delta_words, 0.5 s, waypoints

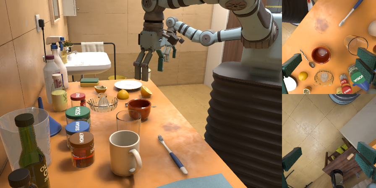R 190 323 1428, 0 100 0, -52 0 -85, 120. L 40 221 736, 0 100 0, -52 0 -85, 120. Camera 419, 1 37 93, 100 -2 0

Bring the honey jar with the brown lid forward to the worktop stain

R down 44 open 1 L down 1 tipaway 0
